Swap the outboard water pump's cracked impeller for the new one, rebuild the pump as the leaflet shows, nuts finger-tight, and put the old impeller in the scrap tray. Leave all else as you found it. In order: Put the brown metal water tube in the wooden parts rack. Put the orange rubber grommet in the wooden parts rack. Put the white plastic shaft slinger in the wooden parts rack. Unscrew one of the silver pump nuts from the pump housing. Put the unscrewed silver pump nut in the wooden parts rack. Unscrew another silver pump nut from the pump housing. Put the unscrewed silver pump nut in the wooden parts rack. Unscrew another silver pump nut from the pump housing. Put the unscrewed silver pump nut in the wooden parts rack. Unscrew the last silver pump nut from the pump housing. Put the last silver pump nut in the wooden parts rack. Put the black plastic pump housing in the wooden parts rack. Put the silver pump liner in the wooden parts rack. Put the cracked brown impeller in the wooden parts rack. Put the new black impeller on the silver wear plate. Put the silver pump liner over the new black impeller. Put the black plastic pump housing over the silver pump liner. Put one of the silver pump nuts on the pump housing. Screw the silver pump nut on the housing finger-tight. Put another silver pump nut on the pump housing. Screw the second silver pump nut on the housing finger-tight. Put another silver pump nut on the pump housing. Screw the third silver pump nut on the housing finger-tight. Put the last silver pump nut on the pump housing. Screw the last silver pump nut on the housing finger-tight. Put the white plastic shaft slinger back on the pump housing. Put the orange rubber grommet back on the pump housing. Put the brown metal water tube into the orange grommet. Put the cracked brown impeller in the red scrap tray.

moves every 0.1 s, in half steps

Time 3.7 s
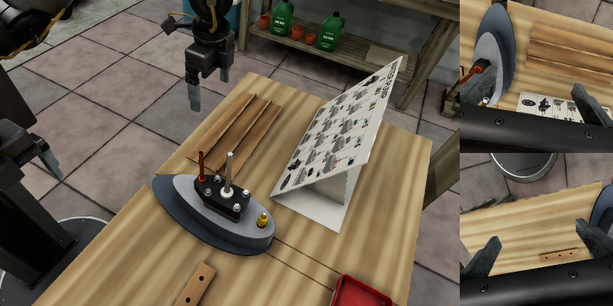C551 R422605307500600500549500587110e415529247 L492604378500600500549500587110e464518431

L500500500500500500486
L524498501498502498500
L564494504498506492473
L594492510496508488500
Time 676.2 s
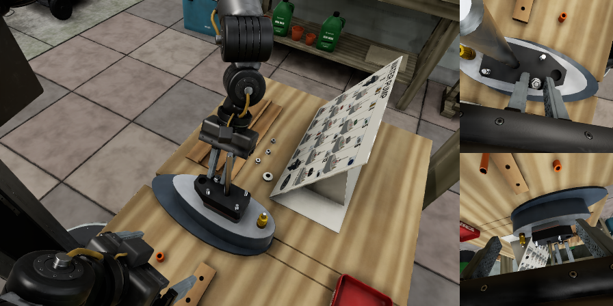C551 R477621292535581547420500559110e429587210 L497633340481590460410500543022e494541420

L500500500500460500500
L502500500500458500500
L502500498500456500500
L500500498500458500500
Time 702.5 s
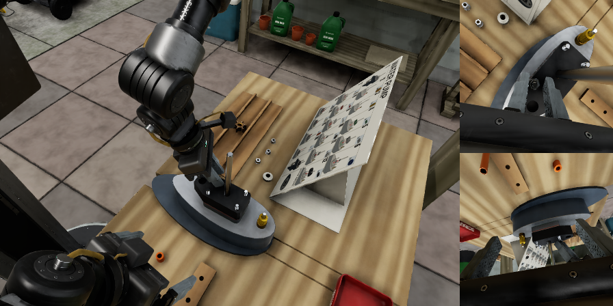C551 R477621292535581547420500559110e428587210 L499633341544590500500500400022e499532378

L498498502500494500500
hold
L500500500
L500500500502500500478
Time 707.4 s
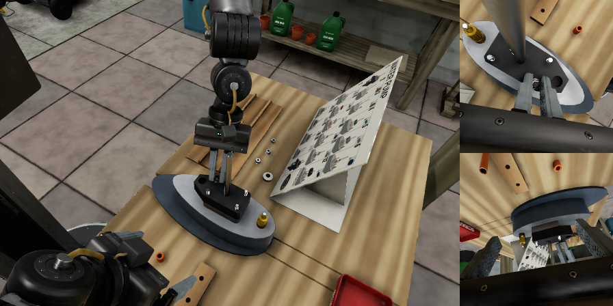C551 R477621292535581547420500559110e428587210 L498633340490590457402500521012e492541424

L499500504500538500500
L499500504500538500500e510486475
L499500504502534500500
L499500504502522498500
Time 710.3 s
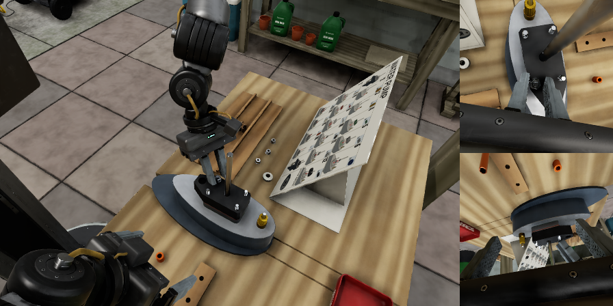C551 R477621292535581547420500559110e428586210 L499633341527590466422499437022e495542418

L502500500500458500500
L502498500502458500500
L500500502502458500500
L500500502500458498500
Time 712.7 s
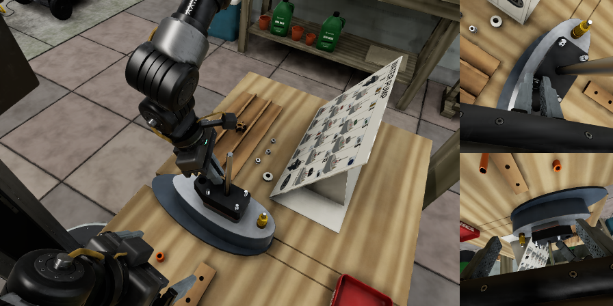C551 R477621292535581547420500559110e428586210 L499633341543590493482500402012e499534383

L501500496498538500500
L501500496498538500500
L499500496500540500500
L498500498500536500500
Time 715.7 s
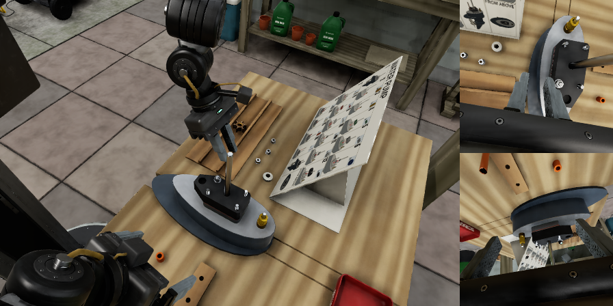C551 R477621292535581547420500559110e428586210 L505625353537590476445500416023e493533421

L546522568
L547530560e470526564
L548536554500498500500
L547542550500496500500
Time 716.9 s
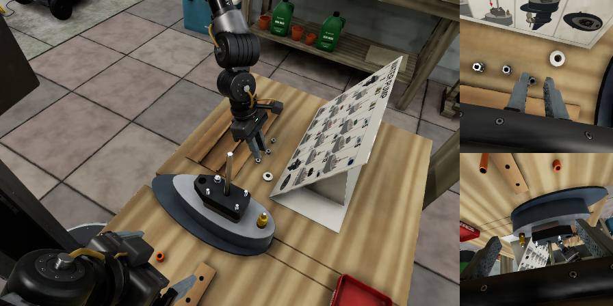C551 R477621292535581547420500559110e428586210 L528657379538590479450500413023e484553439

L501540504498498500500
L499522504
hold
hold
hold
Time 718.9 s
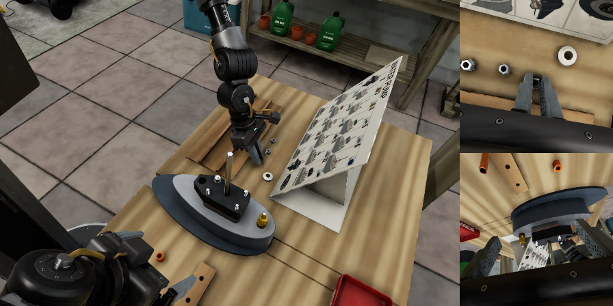C551 R477621292535581547420500559110e428586210 L528665379538590478451500413012e483560438

L500482502
L498464502
L496444501
L492434497
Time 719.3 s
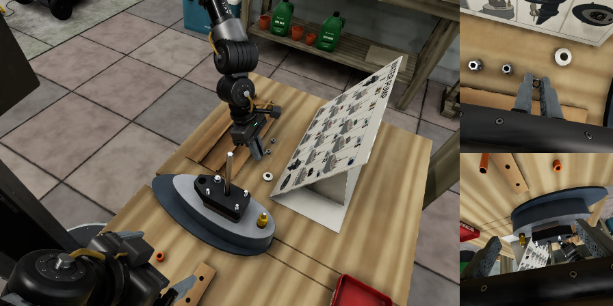C551 R477621292535581547420500559110e428586210 L527659380538590478451500413012e482557441

L488426488
L477428478
L464432472
L452440470e503466496
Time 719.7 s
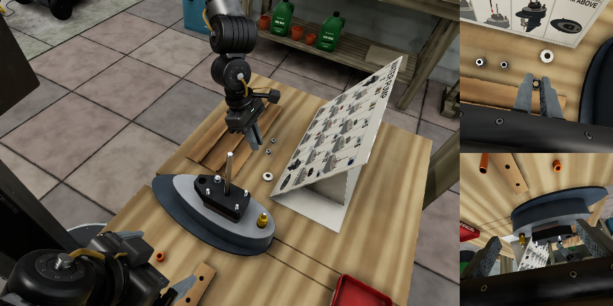C551 R477621292535581547420500559110e428586210 L523644376538590478451499413012e481550444

L446444467
L445446461
L446452457502496500500
L448454454502494500500
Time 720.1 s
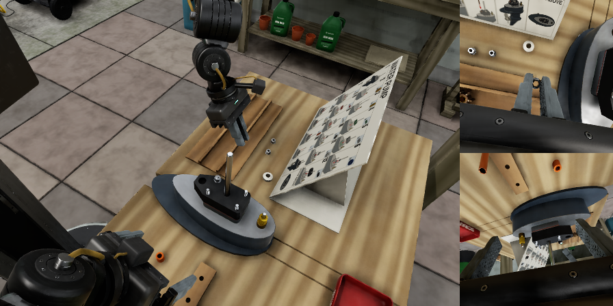C551 R477621292535581547420500559110e427586210 L512633369538590478451500413012e484543440

L449458448502490500500e542460425
L452464442500486502500
L455472436502484502500
L460480431502484500500
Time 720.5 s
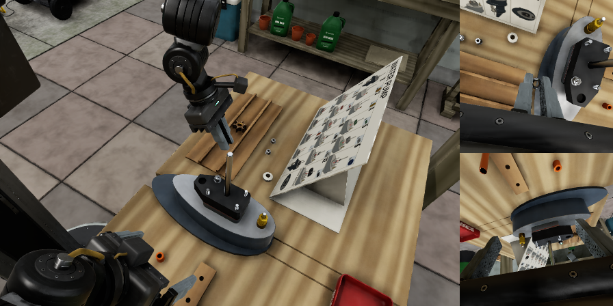C551 R477621292535581547420500559110e428586210 L502626358540590482459499409012e492536423

L463488426502484500500e544462347
L465492424500484500500
L467496426500486500500
L468500432500486500500e501468359
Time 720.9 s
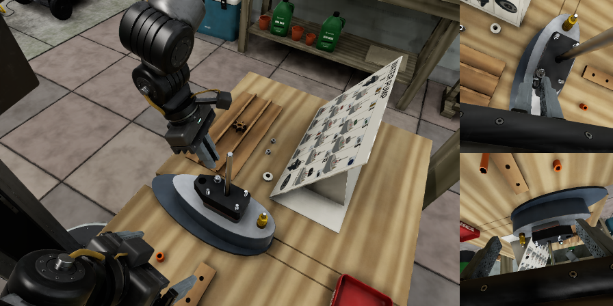C551 R477621292535581547420500559110e428586210 L495624343541590486469500405012e499530392

L474498443500488500500e491460377
L480498457500488500500
L492500474500480500500
L503504490500468500500e490490444
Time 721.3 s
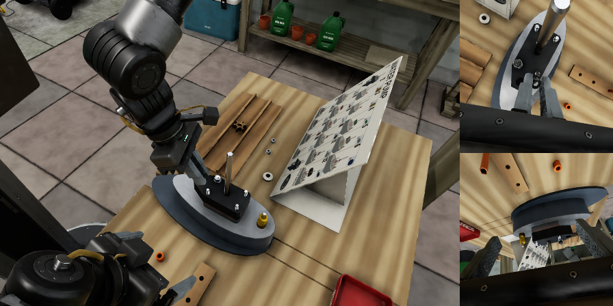C551 R477621292535581547420500559110e428586210 L491624334543590491479500402012e497524372

L508506499500460500500e486484445
L508506499500458500500e481474440
L506506499500460500500
L504504499500460500500
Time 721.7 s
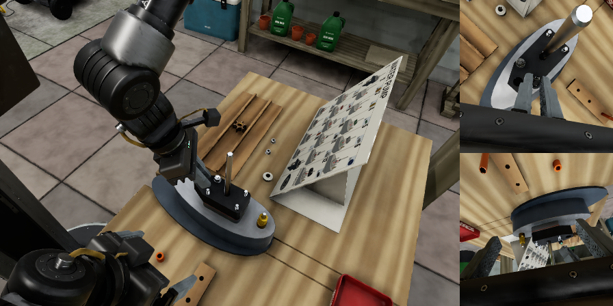C551 R477621292535581547420500559110e428586210 L492625334544590503507500400012e493520361

L504506501500458500500
L506506501500458500500e489500468
L506506501500460500500
L502504498500460500500
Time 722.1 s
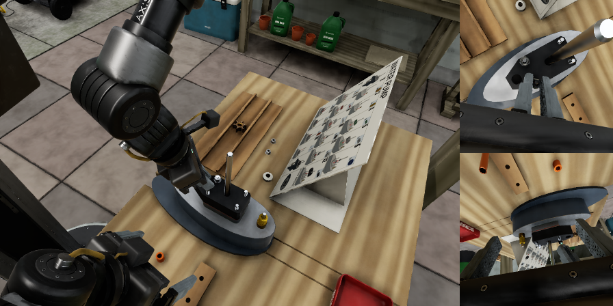C551 R477621292535581547420500559110e428586210 L493626334541590515536500407012e492521355

L502504498500458500500e491502476
L502506500500458500500e486492470
L502506500500460500500
L500504500500460500500
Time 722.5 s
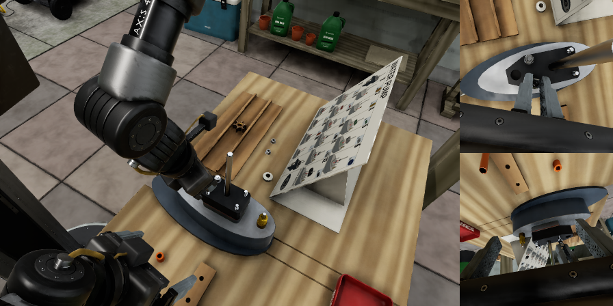C551 R477621292535581547420500559110e428586210 L494627334535590527561500421012e490521350

L500504500500460500500
L500504502500460500500
L500504502500460500500e499508494
L500502500500462500500
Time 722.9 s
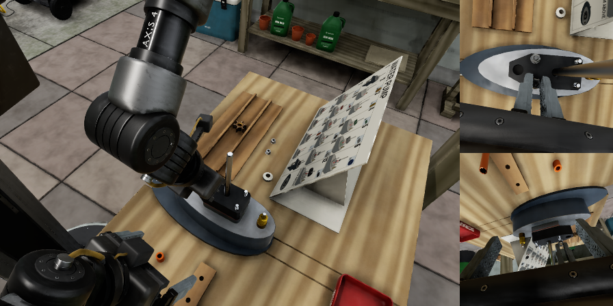C551 R477621292535581547420500559110e428586210 L494628334526590535581500441012e490523349

L500500500500476500500
L500500500500490500500
hold
hold
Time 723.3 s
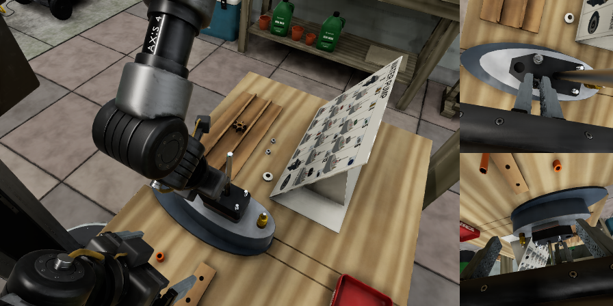C551 R477621292535581547420500559110e428586210 L494628334522590538587500451012e490524349

L498502500
L496504499
L496506501
hold
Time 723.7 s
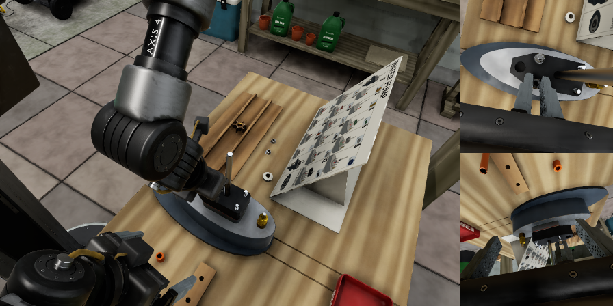C551 R477621292535581547420500559110e428586210 L493629334522590538587500450012e490524349

L498504502
L498504500
L500506500
hold
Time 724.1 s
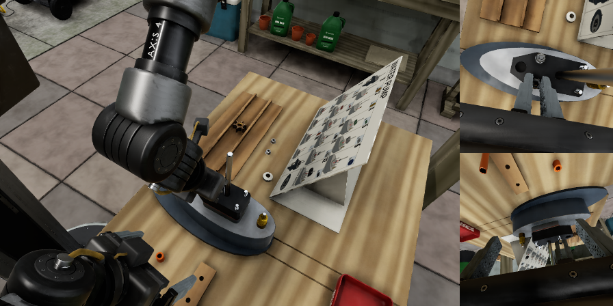C551 R477621292535581547420500559110e428586210 L493630334522590538587500450012e490525348

L500502502
hold
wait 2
L500502500
L500504500
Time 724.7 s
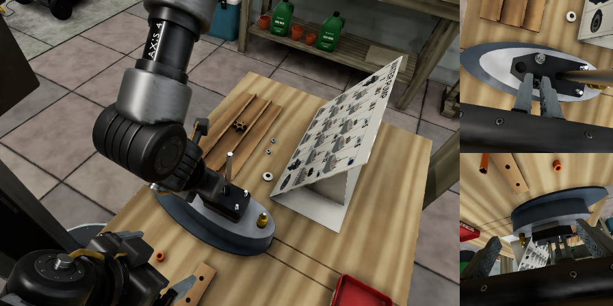C551 R477621292535581547420500559110e428586210 L493630334522590538587500450012e490525349

L500506500
L500506502
L500506502
L500504502
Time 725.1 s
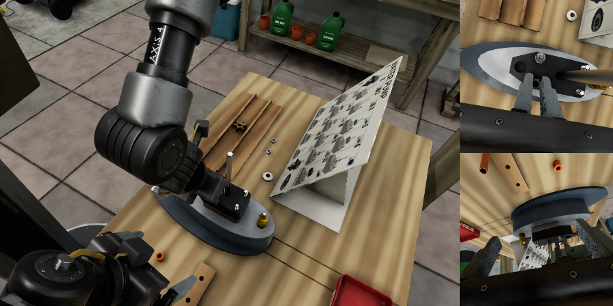C551 R477621292535581547420500559110e428586210 L493632334522590538587500450012e490526348

hold
L500502502
hold
hold
L500500502502516500500
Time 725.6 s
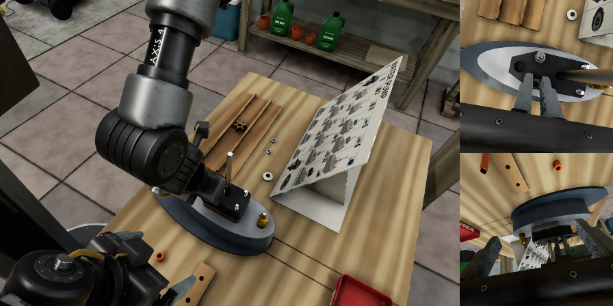C551 R477621292535581547420500559110e428586210 L493632334522590538587500450012e490527348

L500500502502532500500
L502500502500542500500
L502500502500542502500
L502500502500542500500
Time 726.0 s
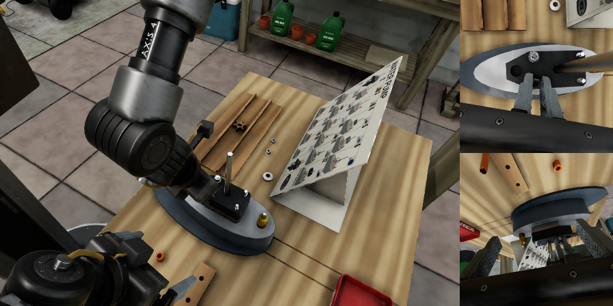C551 R477621292535581547420500559110e428586210 L494632333532590530569500428012e490525349

L500502502502542500500e498490502
L500502500502542500500
L500502500502542500500
L500502500500542502500
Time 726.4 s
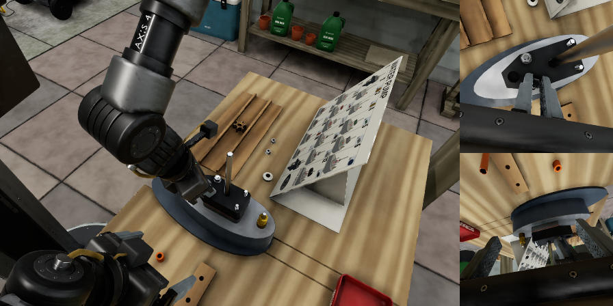C551 R477621292535581547420500559110e428586210 L494632333540590520545500411012e490524350

L500502500500544502500
L502502500502544500500
L502500500502542500500e513506532
L502500500500542500500e519516545
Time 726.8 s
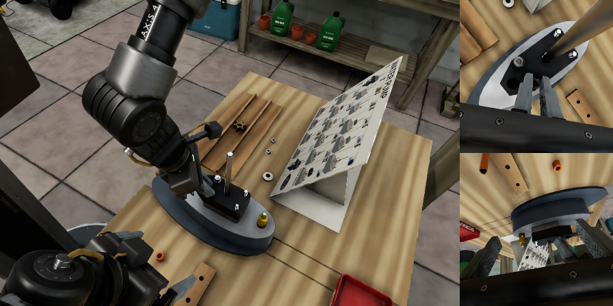C551 R477621292535581547420500559110e428586210 L494632333543590507516500401012e492524355

L502502500500542500500
L500502500500542500500
L500502498500542500500e519520558
L500502498502542500500e521532572
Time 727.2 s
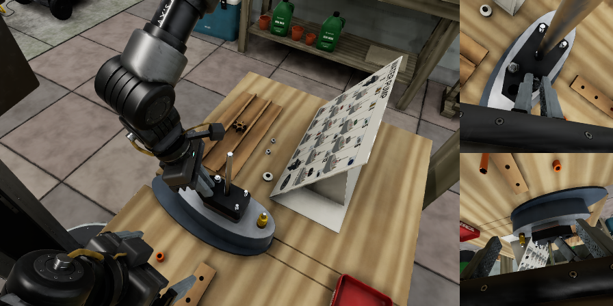C551 R477621292535581547420500559110e428586210 L494632333544590494487500401012e496527365

L500502500500544500500
L500502500500544500500
L500502500500542500500
L500502500502542500500
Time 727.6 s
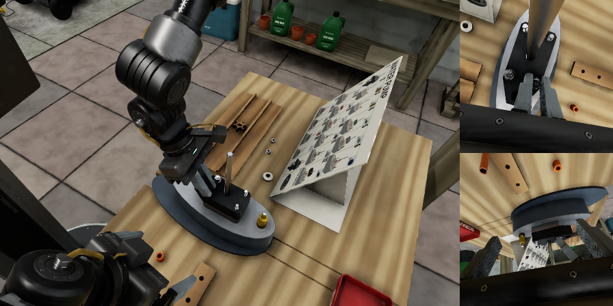C551 R477621292535581547420500559110e428586210 L494632332540590481458500409012e499531380

L500502498502542500500
L500502498500542500500e501516575
L500502498500542500500
L500502498500542500500
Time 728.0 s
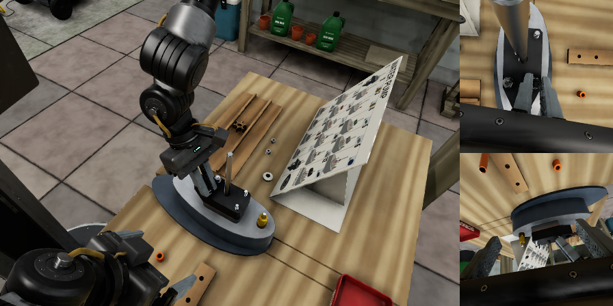C551 R477621292535581547420500559110e428586210 L494632332533590471433500426012e499535395

L498502500500544500500
L498502500500544500500
L498504500500540500500
L498504500500526500500
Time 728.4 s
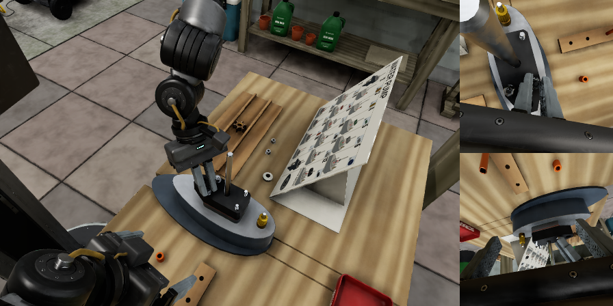C551 R477621292535581547420500559110e427586210 L493632332523590462415500447012e497538408

hold
hold
hold
L500504500500500500515
L500504500500500500510
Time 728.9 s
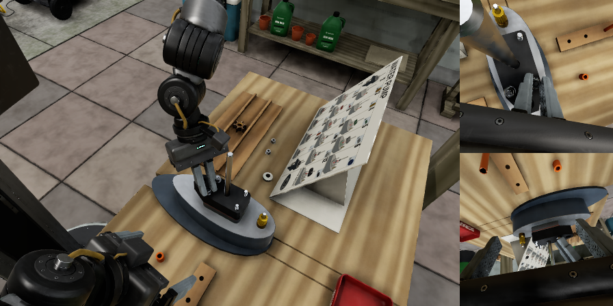C551 R477621292535581547420500559110e427586210 L493632332523590462414500449012e497539410

hold
hold
hold
L498498500
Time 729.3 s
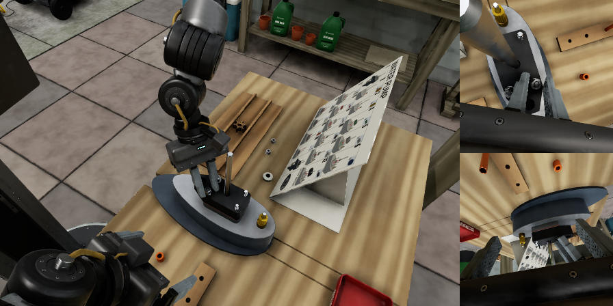C551 R477621292535581547420500559110e428586210 L494633332523590462414500449022e497539410

L498498500500490500500
L500496500500474500500
L502498500502464500500e510480447
L502498498502458500500
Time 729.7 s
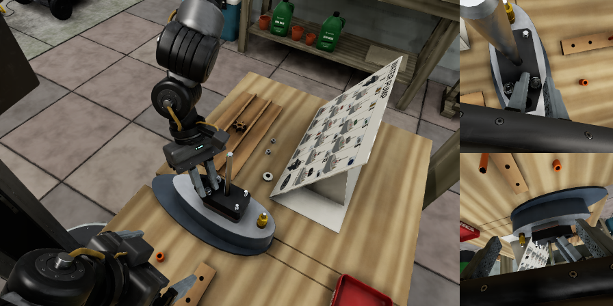C551 R477621292535581547420500559110e428586210 L493632332528590466422500437022e498538405

L502498498500458500500
L502500500500458500500
L502500502500458500500
L502500502500458500500
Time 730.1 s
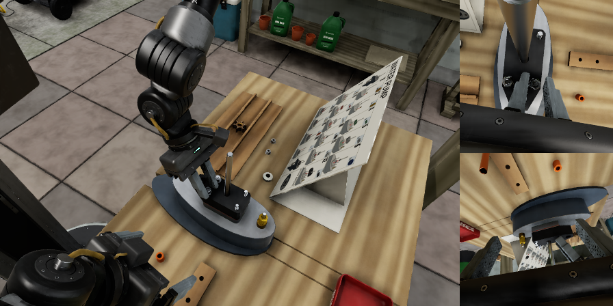C551 R477621292535581547420500559110e428586210 L494632332536590475444500417022e499534391

L502500500500456500500e497476415
L502500500502456500500
L500498502502458500500
L500498502500458500500
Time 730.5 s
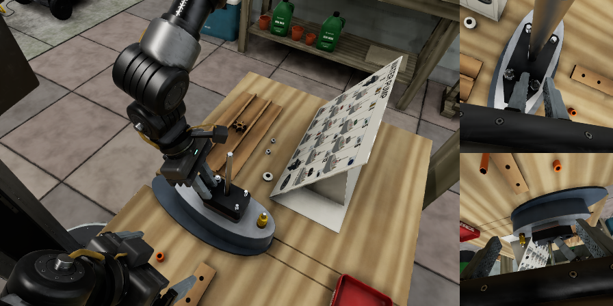C551 R477621292535581547420500559110e428586210 L494632332542590487471500404022e498530375

L499500504500458500500
L499500504500456500500
L500500502502456500500
L500500500502458500500
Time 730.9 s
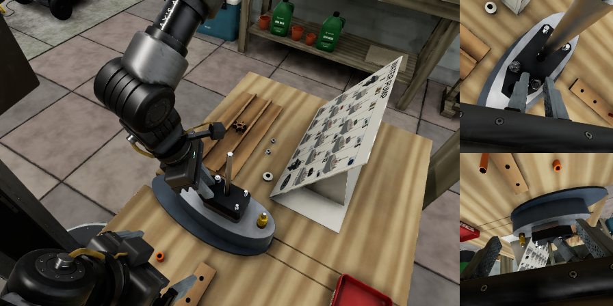C551 R477621292535581547420500559110e428586210 L494632333543590500501500400022e496529364

L500500500500458498500
L500500502500458498500e486492459
L498500502500458500500e481478455
L500500502500458500500e482478459
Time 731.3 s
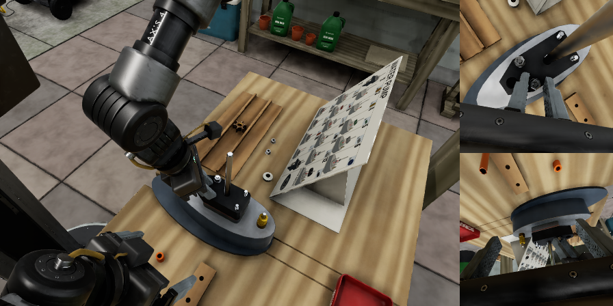C551 R477621292535581547420500559110e428587210 L494632333542590513530500405022e493527356

L498500502500458500500
L497500504500458500500
L499500504500458502500
L501500504500458502500
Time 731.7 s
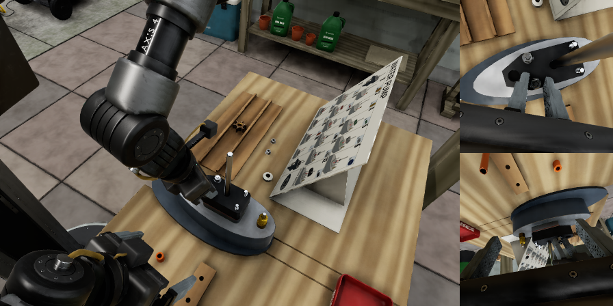C551 R477621292535581547420500559110e428586210 L494632333536590525557500418022e492527352

L500500502500458500500
L498500502500458500500e489494478
L496500499502458500500e488486476
L498498500502458500500
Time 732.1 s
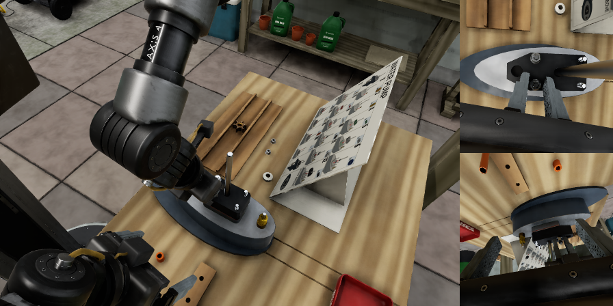C551 R477621292535581547420500559110e428586210 L494632334527590535579500438022e490526348

L498498500500468500500
L500500502500482500500
hold
hold
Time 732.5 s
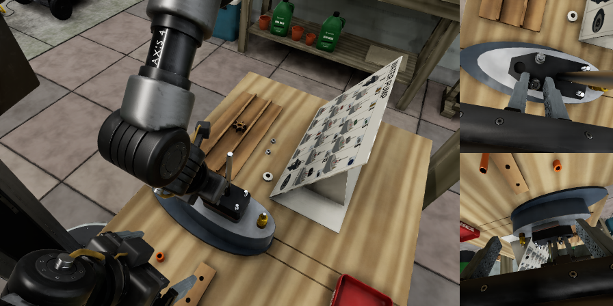C551 R477621292535581547420500559110e428586210 L494632334521590539587500451022e490527348

hold
L500500498500500500478
L500500500
hold
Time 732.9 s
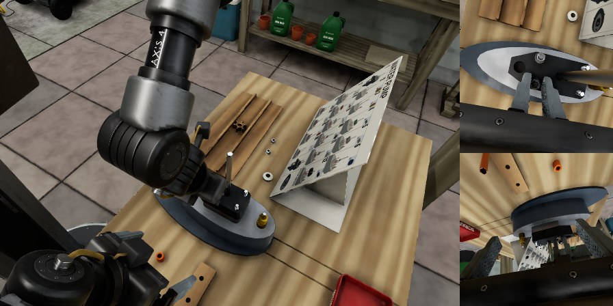C551 R477621292535581547420500559110e428586210 L493632334521590539587500451013e490527348

hold
L500500500500504500500
L502500500500518500500
L502500498498532500500
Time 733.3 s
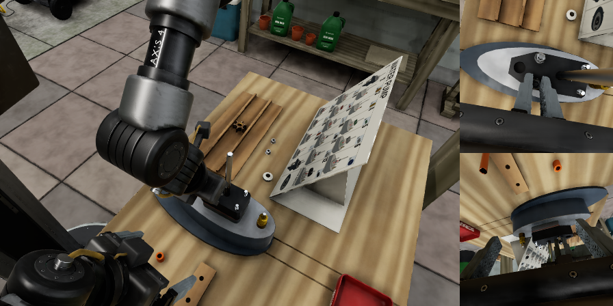C551 R477621292535581547420500559110e428586210 L494632334523590538585500447012e490527348

L502502498500540500500
L502500498500542500500e496486499
L502500498500542500500
L502500498500542500500
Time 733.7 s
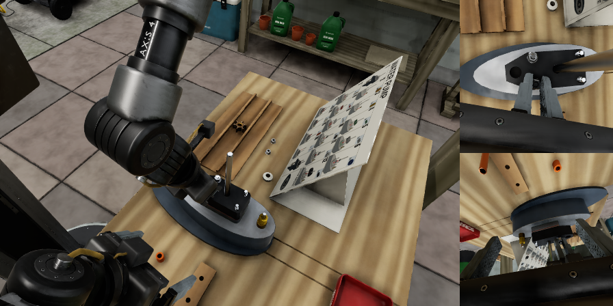C551 R477621292535581547420500559110e428586210 L494632334533590529566500425012e490524348

L502500498500542500500
L502500498500542500500
L502500498500542500500
L502500498500542500500
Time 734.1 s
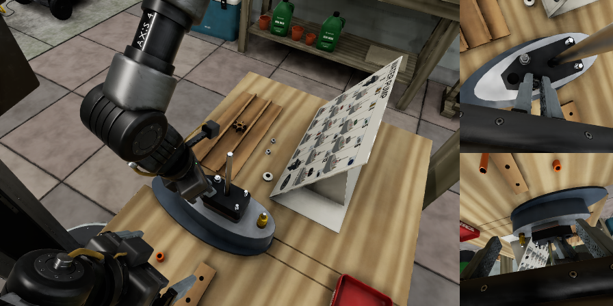C551 R477621292535581547420500559110e428586210 L494632333540590518541500409012e491523351

L500500498500542500500
L500500498500542500500e517512537
L500500498500542500500
L500502500500542500500
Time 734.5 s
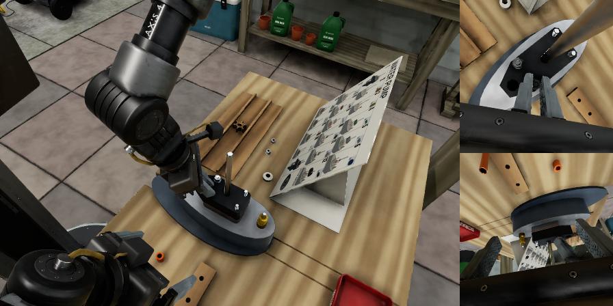C551 R477621292535581547420500559110e428586210 L494632333543590505512500401012e493525357

L500502498500542500500e517514549
L500502498500542500500e521528564
L500502498500542500500
L500502498500542500500
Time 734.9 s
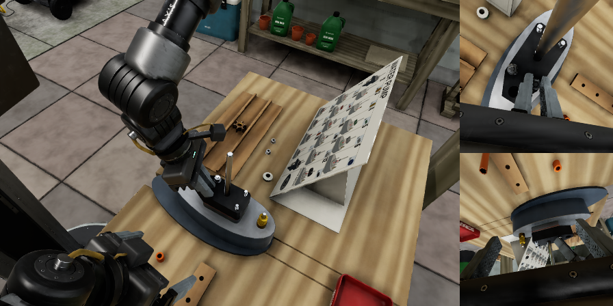C551 R477621292535581547420500559110e428586210 L494632332543590492482500402012e497528369

L500502498500542500500
L500502498500542500500
L500500498500542500500
L500500500500542500500
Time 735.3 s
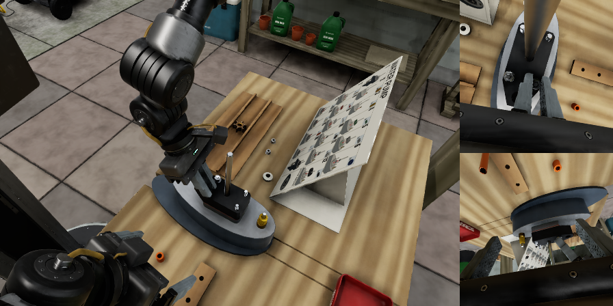C551 R477621292535581547420500559110e428586210 L494632332539590480454500411012e499531383

L500500500500542500500
L500500500500542500500
L500500500500542500500
L500500500500542500500
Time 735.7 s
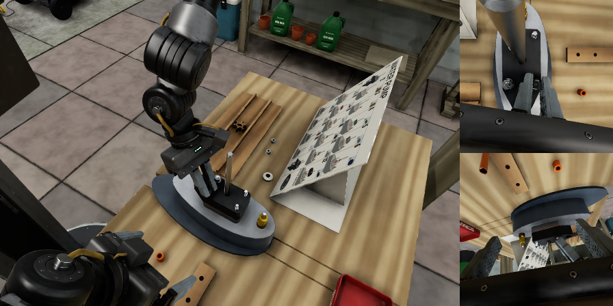C551 R477621292535581547420500559110e428586210 L494632332531590469430500429012e499536399

L500500500500542500500
L500500500500540500500
L500500500500526500500
hold
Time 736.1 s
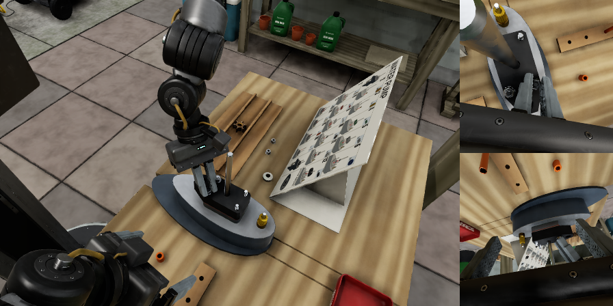C551 R477621292535581547420500559110e428586210 L494632332522590462414499449012e497539409

hold
hold
L500496502
L500494502
